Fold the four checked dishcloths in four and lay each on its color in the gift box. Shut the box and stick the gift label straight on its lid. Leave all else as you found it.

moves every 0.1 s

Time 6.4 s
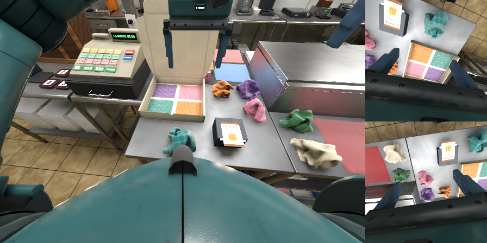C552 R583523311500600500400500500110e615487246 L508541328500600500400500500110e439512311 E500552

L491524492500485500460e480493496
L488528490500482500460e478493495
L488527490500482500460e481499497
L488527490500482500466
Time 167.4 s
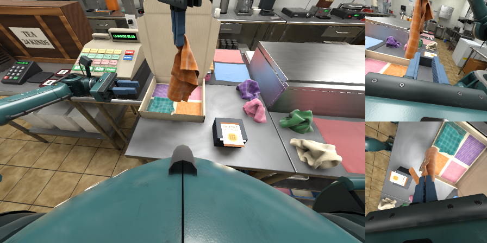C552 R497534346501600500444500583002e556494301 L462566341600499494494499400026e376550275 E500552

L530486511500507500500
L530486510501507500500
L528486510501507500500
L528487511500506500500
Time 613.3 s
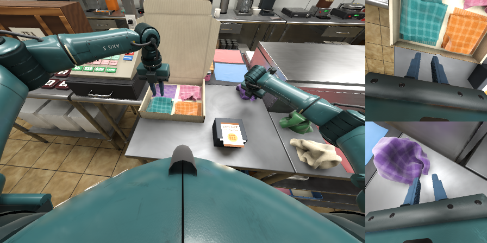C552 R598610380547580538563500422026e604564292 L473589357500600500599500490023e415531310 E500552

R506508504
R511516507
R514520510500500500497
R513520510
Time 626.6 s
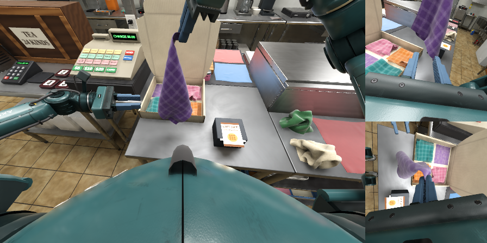C552 R500528337470589535473457586002e579520309 L463574331596519522522500403031e368551257 E500552

R501501499505485492500e505486495 L500498501500502499500
R501500499505486492500 L499497501500502499500
R501500499505485492500 L499497500500503499500
R501501500505485492500 L499497500500503499500
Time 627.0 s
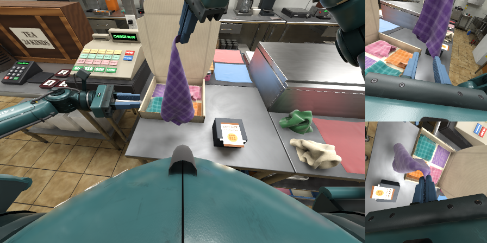C552 R500528336473590535450456574002e580516308 L463574331597518518519499402031e369551258 E500552

R501501500505485492500 L500497500500502499500
R502501499505485492500 L500497500500502499500
R501500499505485492500 L499497500501503499500
R501500500505486492500 L499497500
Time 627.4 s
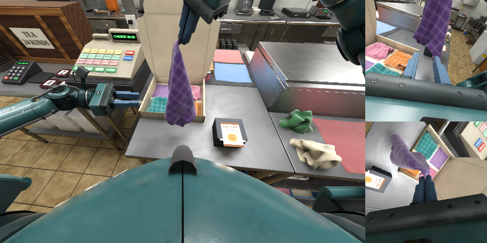C552 R501529336476590536430458557002e579516307 L462572331598516515515500401031e369552259 E500552

R501500500505486492500 L499498500500502499500
R501500499505485492500 L500498500500503499500
R501500499505485492500 L500498501500503499500
R501501500505485492500e502493497 L500498501500502499500
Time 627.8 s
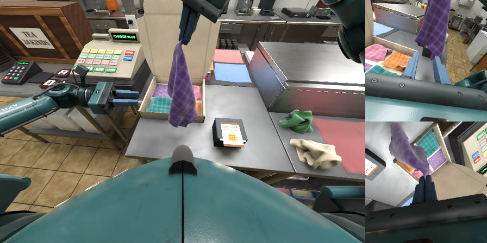C552 R501529336479590538414464537002e579515307 L462571331598515511511499401031e370553261 E500552

R501501500506485492500e504487494 L500498500500502499500
R501500500505485492500 L499497500500503499500
R501500500505485492500 L499497500
R501500500505486493500 L499498501501502499500
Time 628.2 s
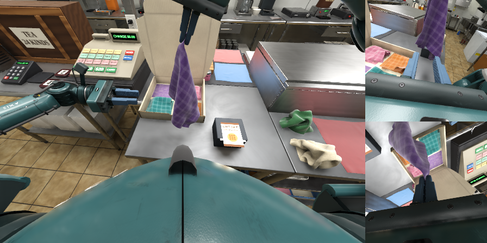C552 R501529336481589541405473514002e580511306 L462570331599514508508499400031e370553262 E500552

R500500499503492495500
L500499500500501500500
R500500500
hold
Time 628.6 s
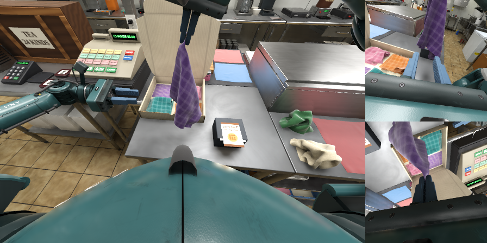C552 R501529336482589542403476509002e580511306 L462570331599513507507500400031e371554262 E500552

hold
R500500500500499500500
hold
hold
hold
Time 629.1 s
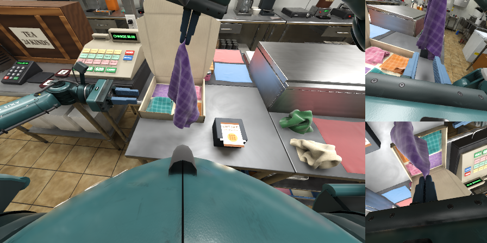C552 R501529336481589541403476508002e580511306 L462570331599513507507500400031e371554262 E500552

hold
hold
hold
hold
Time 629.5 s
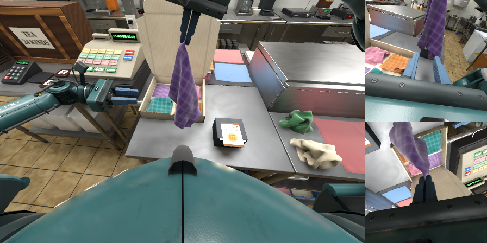C552 R501529336481589541403476508002e580511306 L462570331599513507507500400031e371554262 E500552

hold
hold
hold
hold
hold
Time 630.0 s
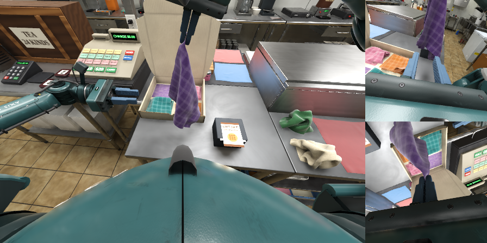C552 R501529336481589541403476508002e580511306 L462570331599513507507500400031e371554262 E500552

hold
hold
hold
R500500500501495498500 L504501499500499501492
R500500500501490496500 L508502498500499502500
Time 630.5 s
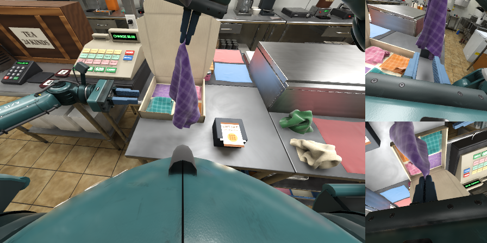C552 R501529336481589541402478503002e580511306 L463570331599514507508500400025e371553262 E500552

R500500500501488495500 L510502497
R500500499502488495500 L510502497500499502500
R499500499502488495500 L510502497499499502500
R500500500502488495500 L510501497499499502500
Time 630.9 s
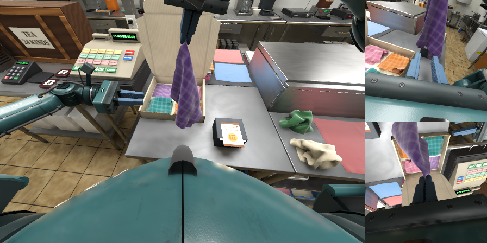C552 R501529335481590540402486485002e580511306 L467571330598517508509499400023e371554263 E500552

R500500501501487495500 L510501497500499502500e500495503
R501500500501488495500 L510501498500499502500e501497504
R500500500502488495500 L510502498500499502500e501500503
R500500500502488495500 L510502497500500502500e501500503
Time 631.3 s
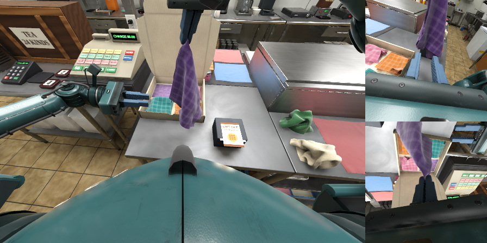C552 R501529336480590538406494467002e580511306 L472572329597520510510500401023e371553265 E500552

R500500500501488496500 L509501497500499502500
R500501499501488496500 L509501497500499502500
R500501499502488495500 L509501497500499502500
R500500500502488495500 L510501498500499502500
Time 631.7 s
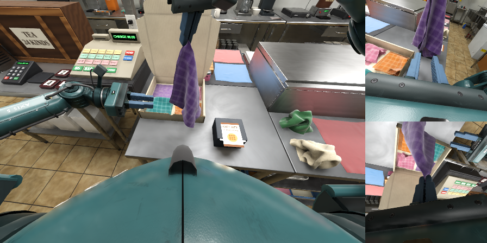C552 R502529335480591537413501450002e580512306 L476572328597523511511500401023e372553266 E500552

R500500500501488495500 L510501498500499502500
R500500500501488495500 L509501498
R500500500501493497500 L505501498500500501500
hold
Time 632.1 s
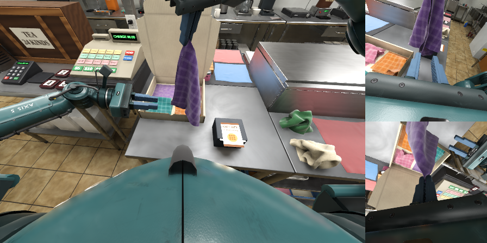C552 R502529335480591535421506439002e579512306 L479573327596525512512500401023e372553268 E500552

hold
hold
hold
R500500500500499500500
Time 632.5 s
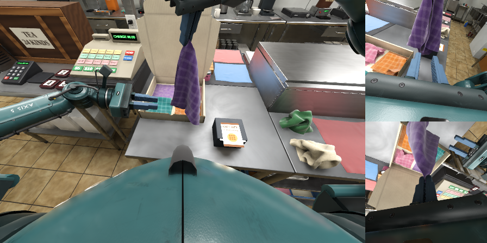C552 R502529335480591535421506439002e579512306 L479573327596525512512500401023e372553267 E500552

hold
hold
hold
hold
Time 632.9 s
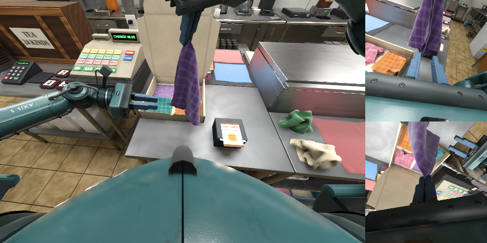C552 R502529335480591535421506439002e579512306 L479573327596525512512500401023e372553267 E500552

hold
hold
hold
hold
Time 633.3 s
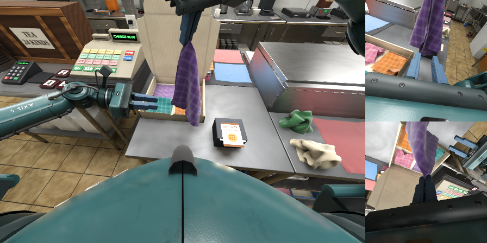C552 R502529335480591535421506439002e579512306 L479573327596525512512500401023e372553267 E500552

hold
hold
hold
hold
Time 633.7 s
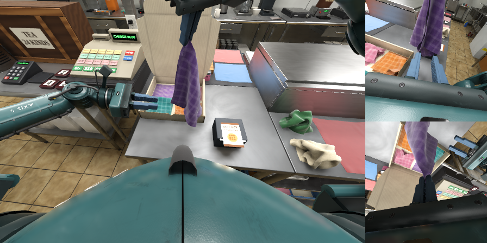C552 R502529335480591535421506439002e579512306 L479573327596525512512500401023e372553267 E500552

hold
hold
hold
hold
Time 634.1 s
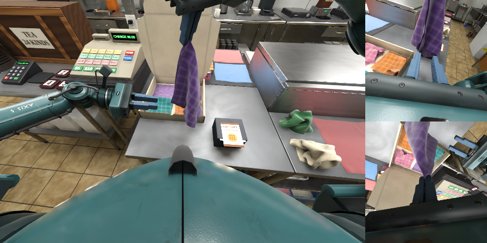C552 R502529335480591535421506439002e579512306 L479573327596525512512500401023e372553267 E500552

hold
hold
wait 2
L505502505499506498492
L510504509499513496500
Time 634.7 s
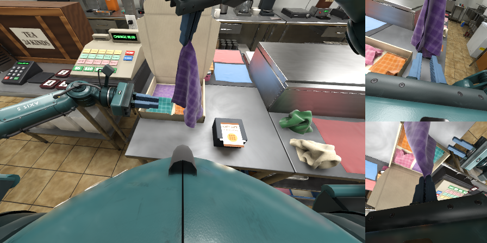C552 R502529335480591535421506439002e579512307 L480573328597523505506499400015e374554270 E500552

R500500500 L511505511500516495500
L509504511500515495500
L509503511500515494500
L510503510500514495500
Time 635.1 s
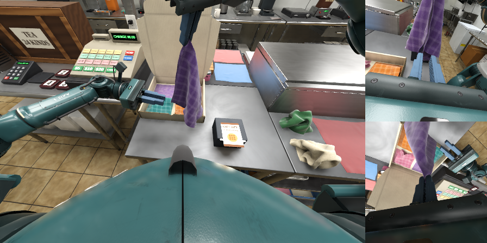C552 R502529335480591535421506439002e579512306 L484575332598516485485500401015e383562281 E500552

L513503504500509497500
L514502499
L509501497
hold
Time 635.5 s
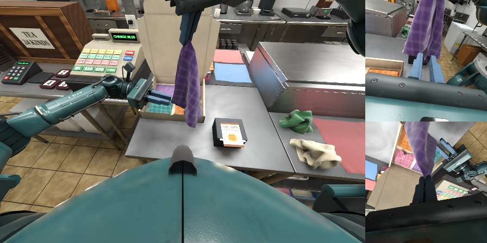C552 R502529335480591535421506439002e579512306 L489575333596513477477500403015e389564286 E500552

hold
hold
hold
hold
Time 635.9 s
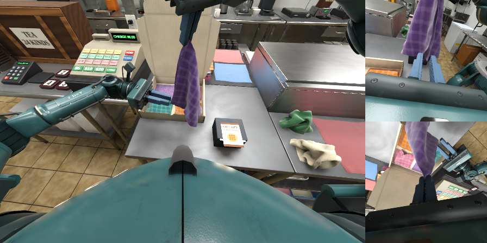C552 R502529335480591535421506439002e579512306 L489576333597513478477500403015e389564286 E500552

hold
hold
hold
hold
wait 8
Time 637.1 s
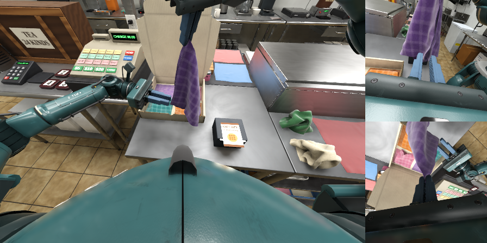C552 R502529335480591535421506439002e579512306 L489576333597513478477500403015e389564286 E500552

hold
hold
hold
hold
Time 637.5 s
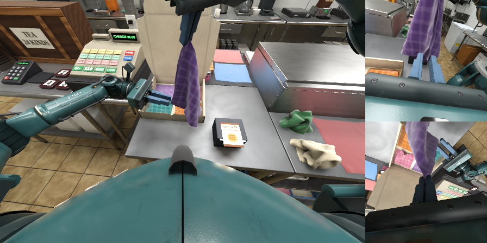C552 R502529335480591535421506439002e579512306 L489576333597513478477500403015e389564286 E500552

hold
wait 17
L502501497
L504502495
L506502495
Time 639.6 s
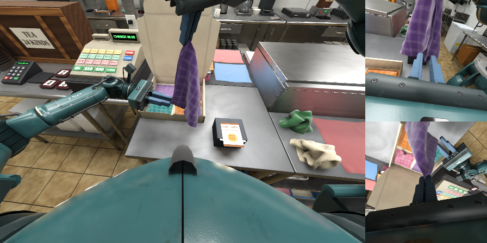C552 R502529335480591535421506439002e579512306 L490576332597513478477500403015e388565286 E500552

L509502496
L510502497
L510502498
hold
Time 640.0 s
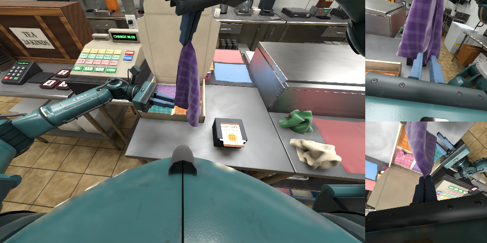C552 R502529335480591535421506439002e579512306 L494577330596514477477500403015e390566287 E500552

hold
hold
L500500500
hold
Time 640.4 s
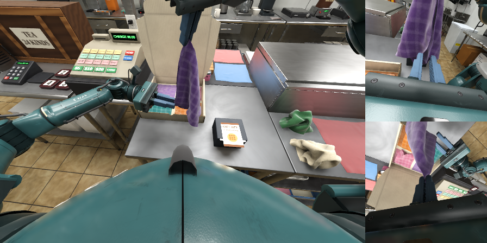C552 R502529335480591535421506439002e579512306 L494577330597514478477500403015e390566287 E500552

hold
hold
hold
hold
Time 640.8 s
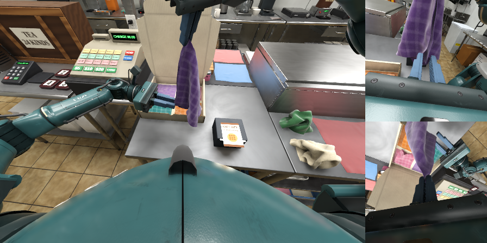C552 R502529335480591535421506439002e579512306 L494577330597514478477500403015e390566287 E500552

hold
hold
hold
hold
hold
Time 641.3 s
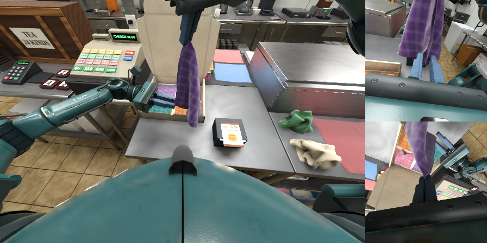C552 R502529335480591535421506439002e579512306 L494577330597513478477500403015e390566287 E500552

L500500500500500500484
hold
hold
hold
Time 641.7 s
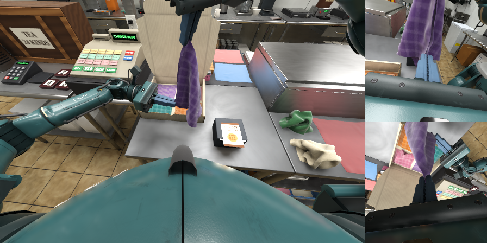C552 R502529335480591535421506439002e579512306 L494577330597513478477500403002e390566287 E500552

hold
hold
hold
R500500499499506501500 L496498500500500501500
R500500497498512503500 L493496499500499502500e493491498
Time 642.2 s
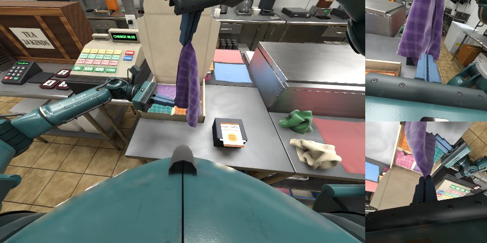C552 R502529335481592535417504444002e579512306 L493576330596514478478500403002e390565287 E500552

R499500496497514503500 L491496499
R500500496497514503500 L491496499500499501500
R500500496497515504500e500490496 L491497499500499502500
R500500496497515504500e502485493 L491497499501499502500
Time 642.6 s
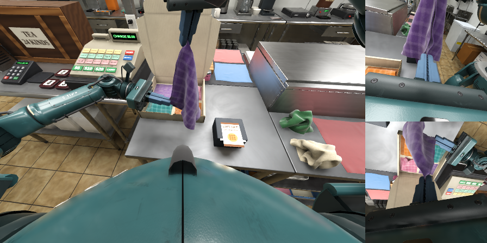C552 R501529333484592535407497463002e579509305 L489574330596517479479499402002e386562285 E500552

R500499496497514504500e500488495 L491497499501499502500
R499499496497514504500 L491496499
R500500496497514503500 L491496499500499502500
R500501496497515503500 L491496498500499502500
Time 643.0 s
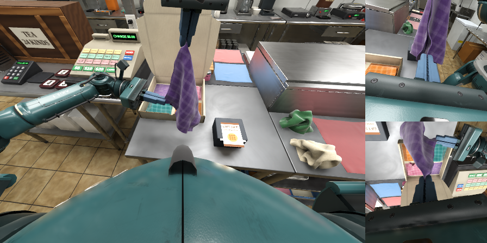C552 R501529332486593535402492481002e578506304 L486573329596519481481500402002e383560283 E500552

R500501496497516503500 L491496498501500503500
R500501496497517503500 L491497498501500504500
R500501496497518503500 L491497498501499505500
R500501495497518503500e497490496 L490497498501499505500
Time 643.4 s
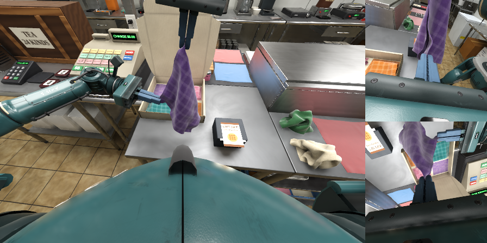C552 R501530330491594533402487511002e577504304 L481571328595526482482500402002e381556280 E500552

R500501495497518503500e498485493 L491496498500500504500
R500502495497518503500e498488494 L491496498501500504500
R500502495496517503500 L491496497501499505500
R500501495496517503500 L491497497501499505500
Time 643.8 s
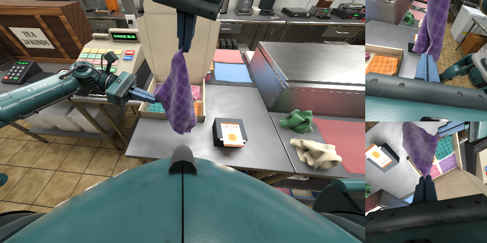C552 R501530328495595531407484534002e576500302 L478570327593532483482500402002e378553278 E500552

R500501495497518502500 L491497498501500504500
R501502496497518502500 L491497498500500504500
R501502496497516503500 L491496498501499506500
R500502495497515503500 L491496497501499507500
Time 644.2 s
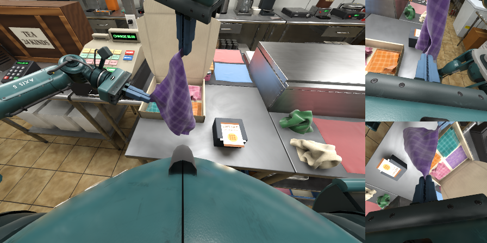C552 R501531326499596527420483558002e574498301 L474568327591539484483500401002e376550276 E500552

R500502494497515502500 L491496497501499507500
R500503495497515502500 L490496498501499507500
R500503496497515502500 L491495498501499507500
R500503496497515502500 L492496497501499508500
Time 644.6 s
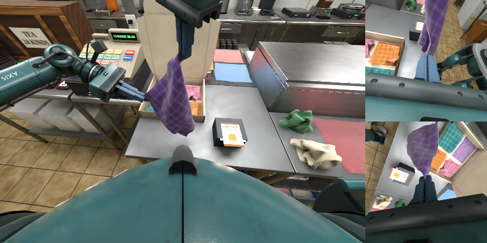C552 R501532323501597522438483577002e573498301 L469566325586550487485500401002e375546274 E500552

R500503496497514503500 L492496497501499508500
R500503496497514503500 L491496497501499507500
R500503495497515502500 L491495497501499507500
R499503494497515502500 L490494496501499508500
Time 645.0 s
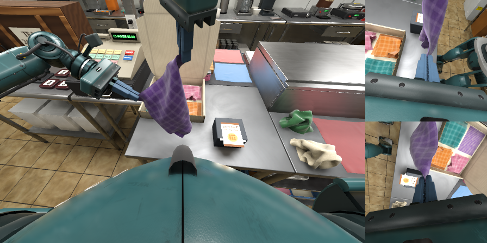C552 R501533322502598518455485588002e572497301 L466565324580558489486500401002e374543273 E500552

R499505493496515503500 L488492495501499511500
R499508491495515503500 L486489494502499515500
R498511491495515503500e502499499 L485488494502499517500
R498511491495516503500e502499499 L484488494502499517500
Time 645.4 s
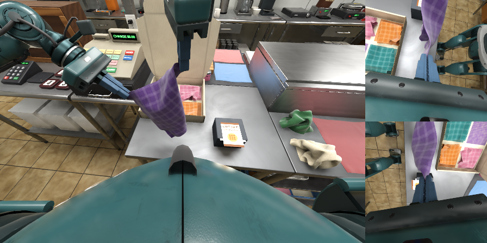C552 R500537318501599511476489597002e573497301 L460560322567574492488500401002e373538273 E500552

R498510491495516503500 L483487493502499517500
R498511492496515503500 L484487493502498516500
R498513492497511503500 L487489493501499515500e503485504
R497515491497507503500 L489490493501500515500
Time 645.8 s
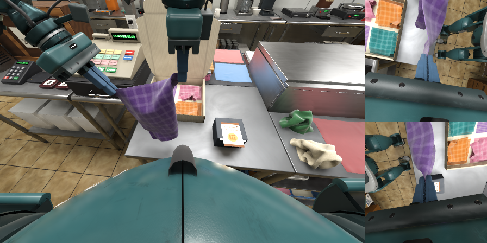C552 R499542314498600505499495600002e574499302 L452554318545589495490500401002e374532274 E500552

R496516491497506502500 L490490494501500514500
R496515492498506502500 L490490493501500514500
R496515491498506502500 L490490493501500514500
R497513492498506503500 L491491494501500513500
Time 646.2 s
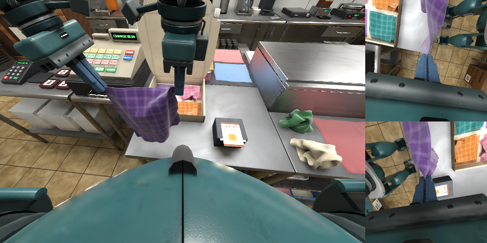C552 R498549310495600502508499600002e575501303 L448550316526597497490500401002e377526277 E500552

R498508496 L495495497501500508500
R499503499499501501500 L498498499
hold
L500500500
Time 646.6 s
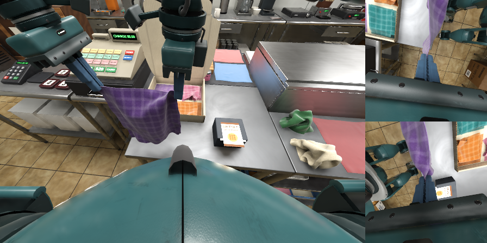C552 R497550310494600501510500599002e576502303 L447549315521598498490500401002e378525278 E500552

hold
hold
hold
hold
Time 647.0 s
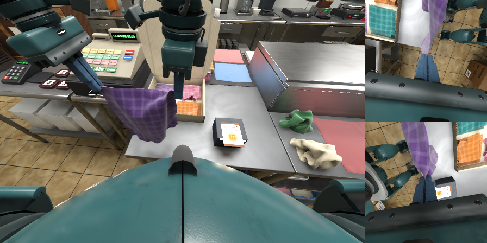C552 R497550310494600501510500599002e576502303 L447549315521598498490500401002e378525278 E500552

hold
hold
hold
hold
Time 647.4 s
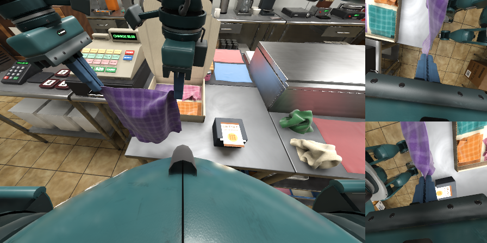C552 R497550310494600501510500599002e576502303 L447549315521598498490500401002e378525278 E500552

hold
hold
hold
hold
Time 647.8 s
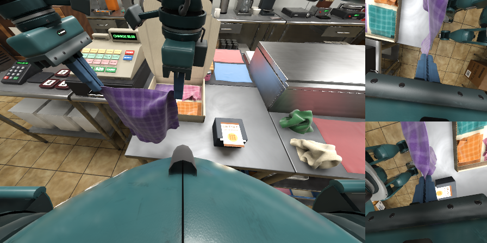C552 R497550310494600501510500599002e576502303 L447549315521598498490500401002e378525278 E500552

hold
hold
hold
hold
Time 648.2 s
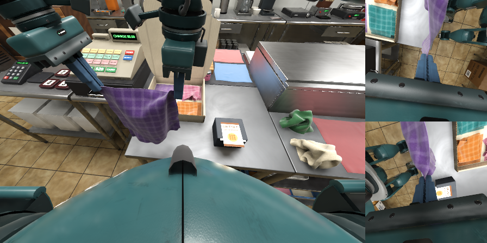C552 R497550310494600501510500599002e576502303 L447549315521598498490500401002e378525278 E500552

hold
hold
hold
hold
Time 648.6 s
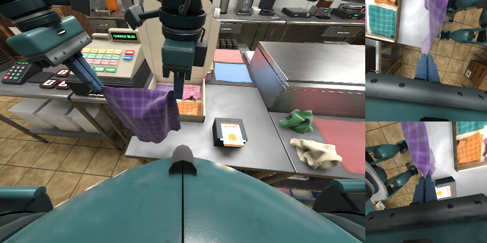C552 R497550310494600501510500599002e576502303 L447549315521598498490500401002e378525278 E500552

hold
hold
hold
hold
